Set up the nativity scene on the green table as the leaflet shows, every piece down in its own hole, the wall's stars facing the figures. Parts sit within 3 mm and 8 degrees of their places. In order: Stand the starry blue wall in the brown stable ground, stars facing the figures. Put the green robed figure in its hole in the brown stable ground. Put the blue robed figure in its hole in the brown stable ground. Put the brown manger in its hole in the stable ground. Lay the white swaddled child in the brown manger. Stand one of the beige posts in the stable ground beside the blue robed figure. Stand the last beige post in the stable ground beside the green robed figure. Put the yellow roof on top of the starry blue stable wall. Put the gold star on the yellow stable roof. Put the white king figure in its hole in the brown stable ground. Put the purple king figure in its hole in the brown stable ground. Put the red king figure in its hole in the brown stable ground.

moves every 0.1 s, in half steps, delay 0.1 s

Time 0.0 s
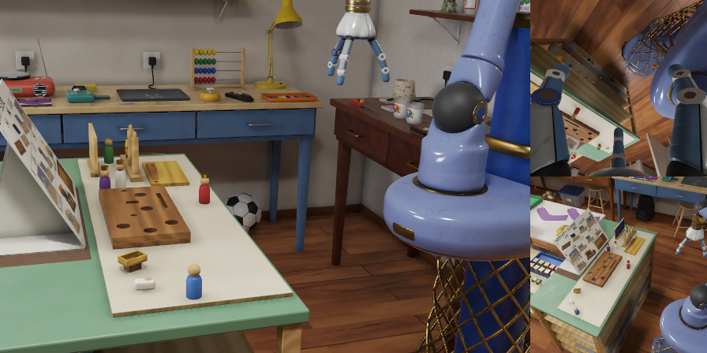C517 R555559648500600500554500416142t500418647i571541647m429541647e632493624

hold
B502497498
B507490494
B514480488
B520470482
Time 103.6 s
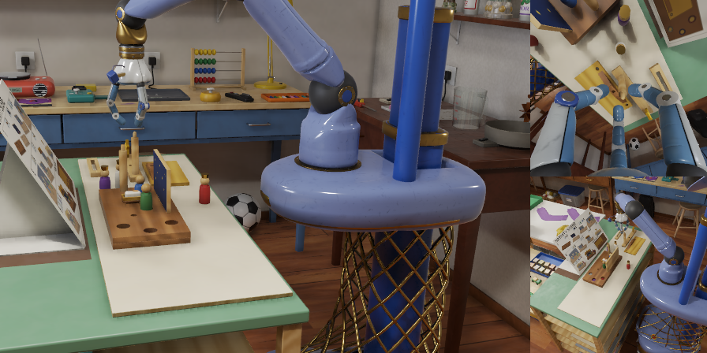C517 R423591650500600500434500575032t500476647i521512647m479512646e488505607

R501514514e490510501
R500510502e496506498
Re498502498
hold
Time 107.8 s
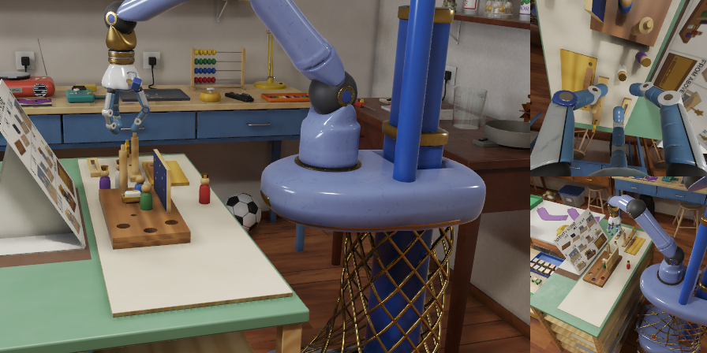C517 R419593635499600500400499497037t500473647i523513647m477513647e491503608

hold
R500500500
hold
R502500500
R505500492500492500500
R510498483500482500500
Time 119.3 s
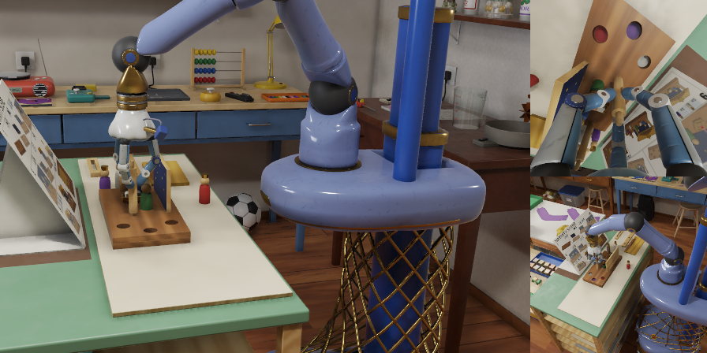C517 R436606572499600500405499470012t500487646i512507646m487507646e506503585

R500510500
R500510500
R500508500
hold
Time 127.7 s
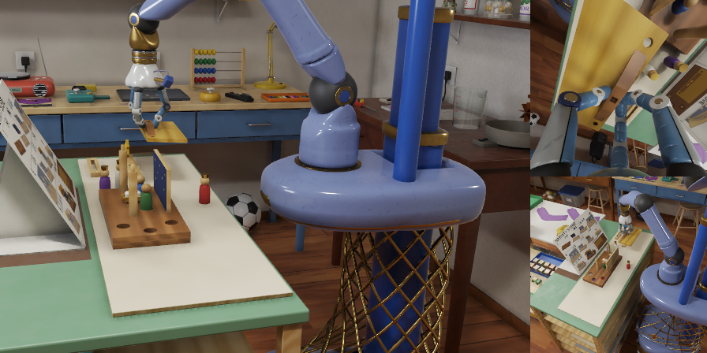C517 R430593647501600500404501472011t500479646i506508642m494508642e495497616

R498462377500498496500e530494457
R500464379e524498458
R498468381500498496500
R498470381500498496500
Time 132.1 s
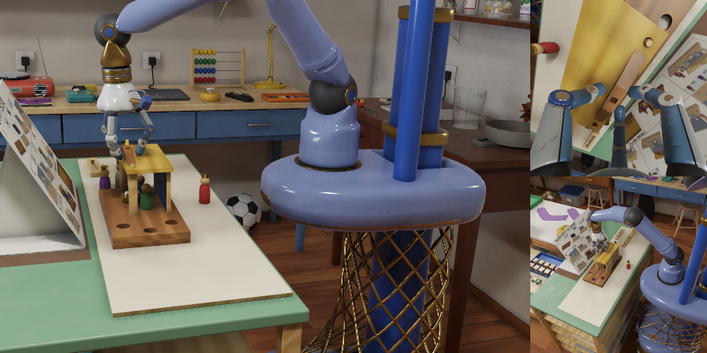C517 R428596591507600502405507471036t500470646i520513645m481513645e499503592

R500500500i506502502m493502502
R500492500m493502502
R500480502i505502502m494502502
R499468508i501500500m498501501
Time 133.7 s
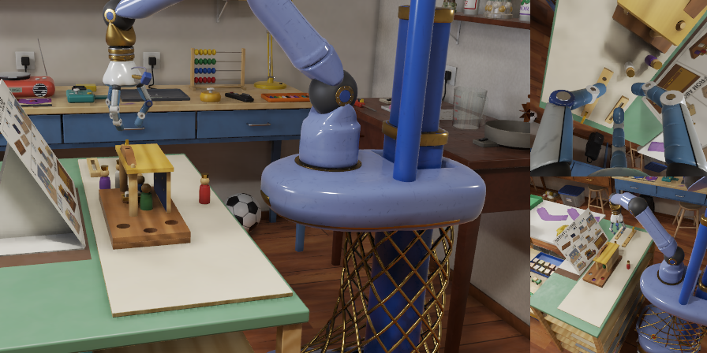C517 R419592644503600500405503470042t500471646i525515647m475515646e489503612

R476518620
R478520620e456538558
R478526616502500504500e458544560
R479532610e462544563
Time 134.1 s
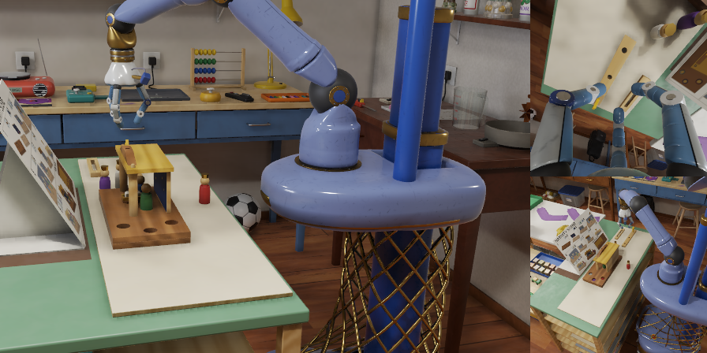C517 R414597669502600500405502470042t500471646i525515647m475515646e479509625

R482534603500500504500e465546565
R486536585
R490536565
R492532539
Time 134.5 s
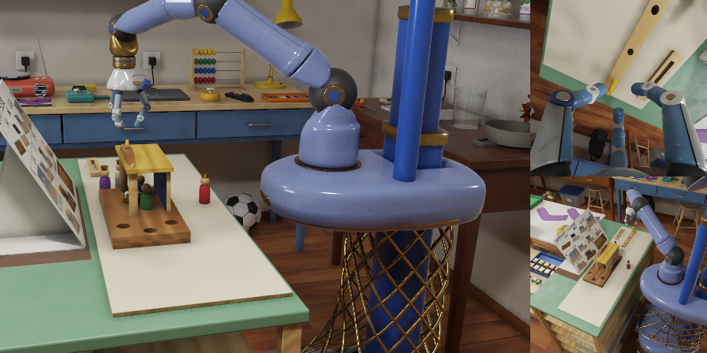C517 R411604689501600499405501470042t500471646i525515647m475515646e472519638

R494530518
R497520506
hold
R500500500500500502500
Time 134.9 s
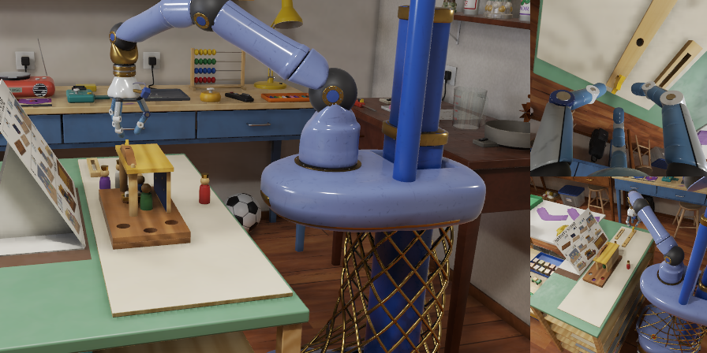C517 R410609693500600499404500470042t500471646i525515647m475515646e470524643

hold
hold
R498506498
R498516498502498500500
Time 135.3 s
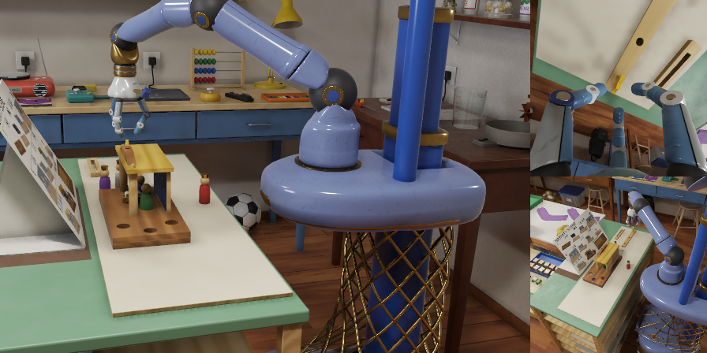C517 R410609693500600499404499470042t500471646i525515647m475515646e470524643

R498530498
R500538500
R500538502
R500530500
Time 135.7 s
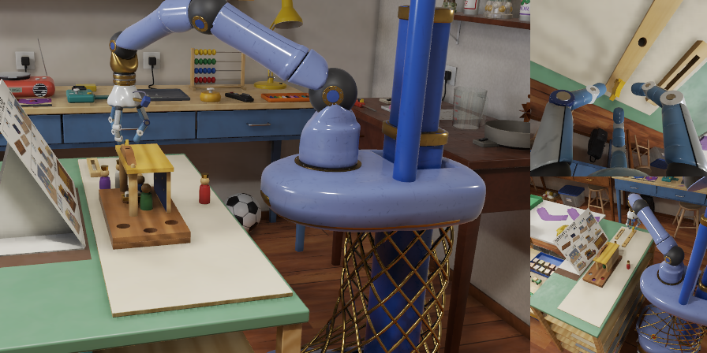C517 R410615693500600500405500469042t500471646i525515647m475515646e469526642

R500518500
R500508500
hold
hold
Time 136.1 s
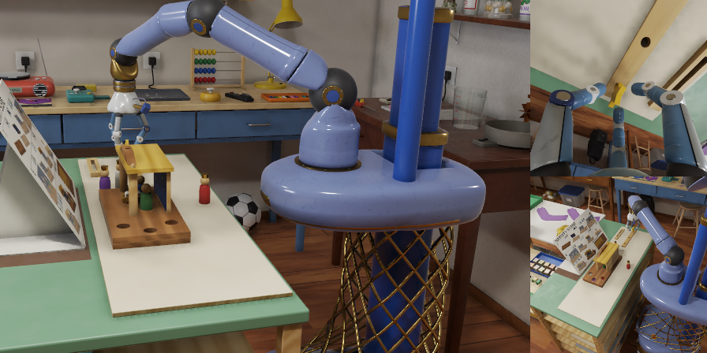C517 R409619693500600500405500469042t500471646i525515647m475515646e468528643

Ri499499500
R500498500t500504500i495497500m504498500
R500498498
Rt500504500i495497500m504498500
Rt500504500i495497499m504498500
Rt500504500i495497499m504498500
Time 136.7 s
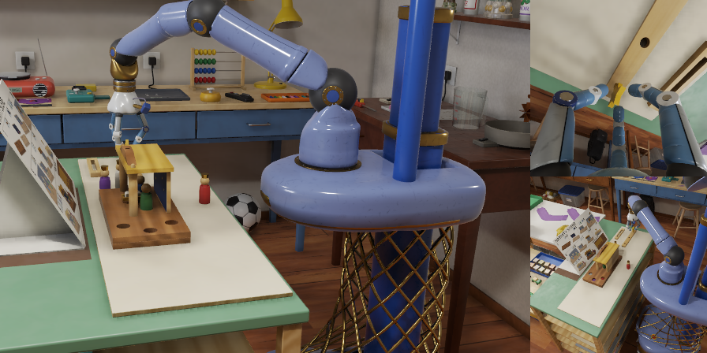C517 R409619692499600500405500470032t500475646i520512647m479512646e468527643

Rt500504500i495497500m504497500
Rt500504500m504497500
Rt500504500i496498500m504497500
Rt500504500i496497500m504498500
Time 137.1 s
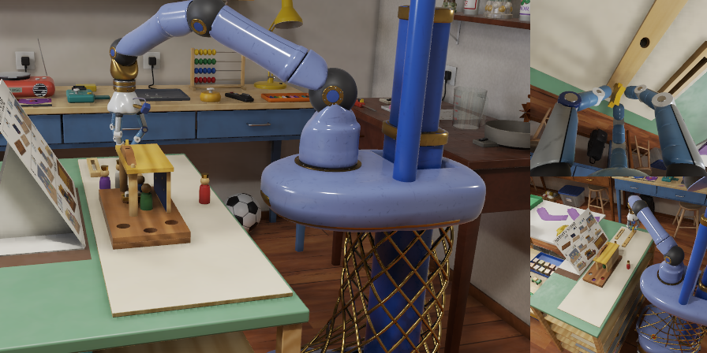C517 R409619692499600500405500470022t500480646i515509647m483510647e468527643

Rt500504500i496497500m504498500
Rt500504500i496497500m504498500
Rt500504500i495497500m504497500
Rt500499500i499500500m505497500
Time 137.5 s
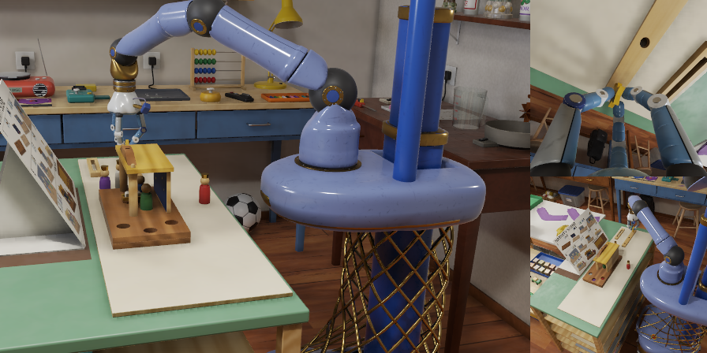C517 R409619692499600500405500470013t500485647i511506647m487508647e468527643

Rm505497500
Rm505496499
Rt500502499i498498499m502498499
Rt500508496i491494495m506496495
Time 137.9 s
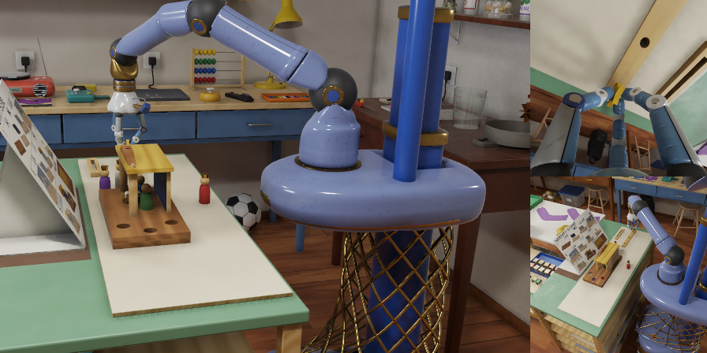C517 R409619693499600500405500470010t500483647i510506647m492505647e468527643

Rt500513494i486491491m511493492
Rt500515493i485491490m514491490
Ri487491492
Rt500513494i488491492m512491491
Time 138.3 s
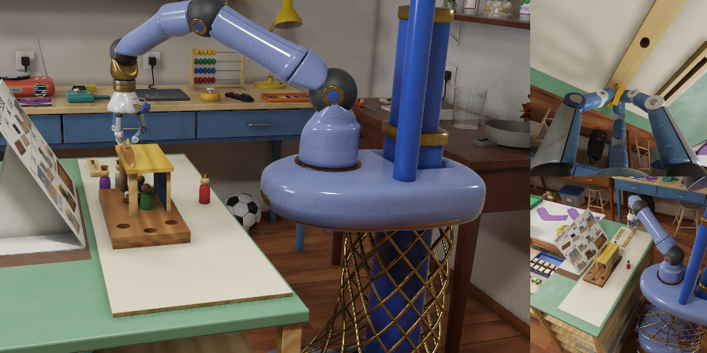C517 R409619693499600500405500470004t500486646i506505645m494504645e468527643

Ri487491491
Rm512490492
R500490500
R500478500
R500464496
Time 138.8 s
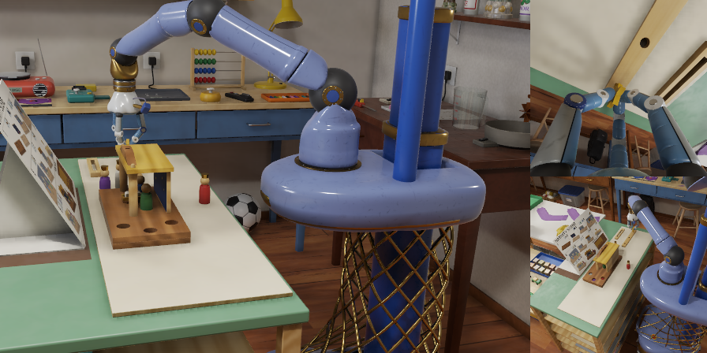C517 R409618693500600500405500470003t500486646i506505645m494504646e468527643

R503456490
R507452471
R511452447
R516450421500500498500e526454440
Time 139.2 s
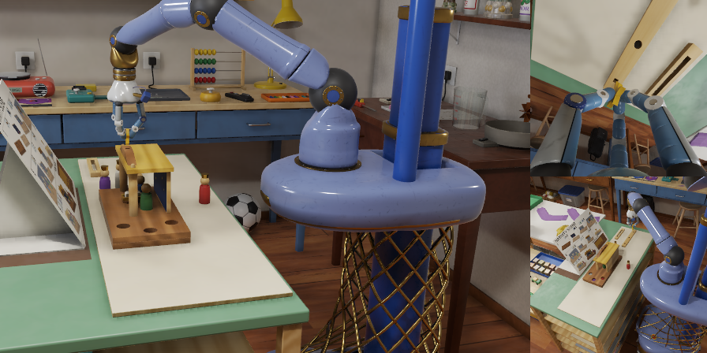C517 R410610690499600500405499470003t500486646i506505645m494504646e470522640

R518452403e531452431
R521456392e539452430
R523458386500500496500e545452432
R526460382e547458436
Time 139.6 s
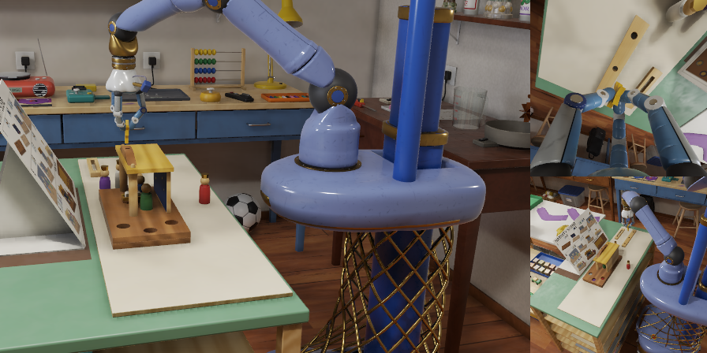C517 R413600671499600501405500470003t500486646i506505645m494504646e477511627

R526462384m511490492e548462440
R526462384498500496500
R526458380
R526458382500500496500
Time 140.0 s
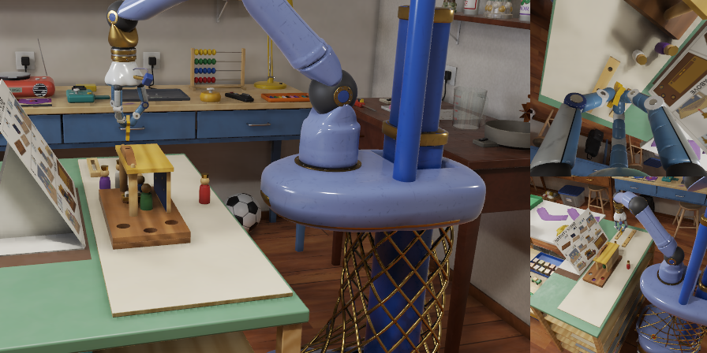C517 R419592647501600501405501470003t500486646i505505645m494504646e488503614

R526458382
R523458386500500496500
R521460388
R521462390e531494467
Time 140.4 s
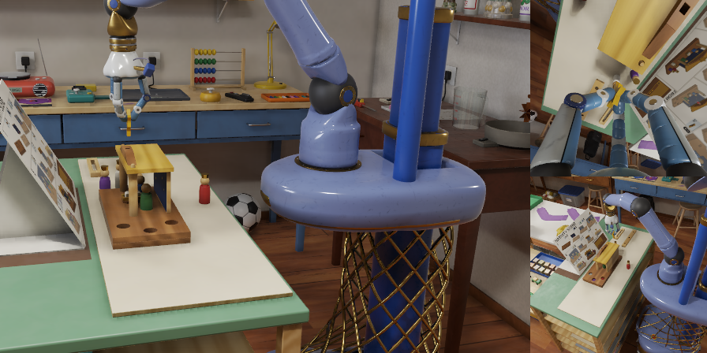C517 R424583622503600501405503470003t500486646i505505645m494504646e499497606

R521466390498500496500
R518474399
R514484417m510489492
R510500443
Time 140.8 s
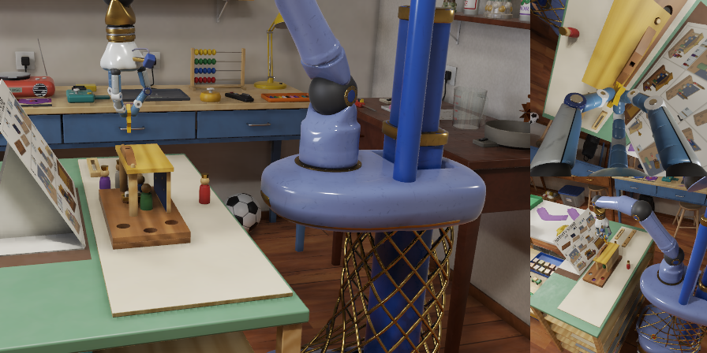C517 R428576600504600501405505470003t500486646i505505645m494504646e505496600

R507516469
R503526488
R502528498
R502520500500500500500
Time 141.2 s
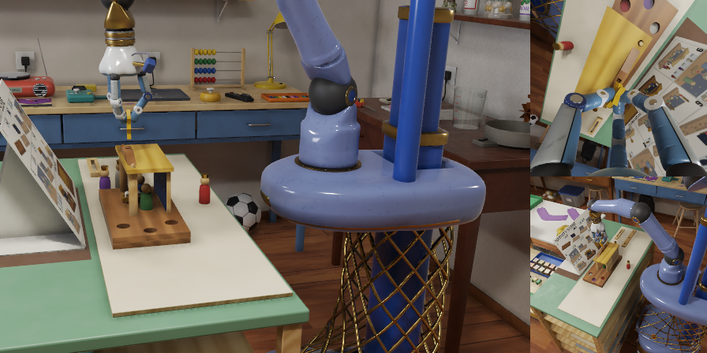C517 R429578592505600501405505470003t500485646i505505645m494504646e505497597

hold
hold
hold
R498500500500498500500
R496500500500490500500
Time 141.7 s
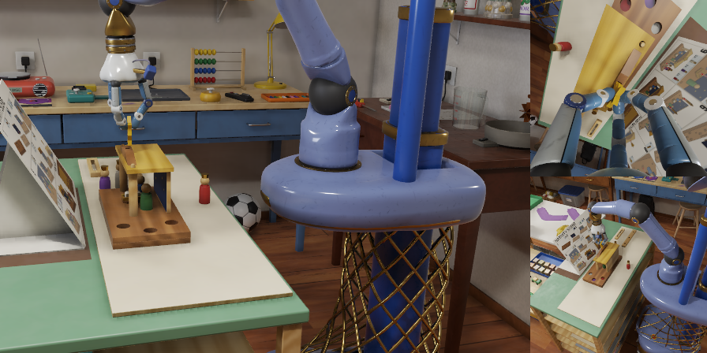C517 R430581592505600501405505470003t500485646i505505645m494504646e505498597

R494502499500486500500
R496504500
R498506500
R500508500
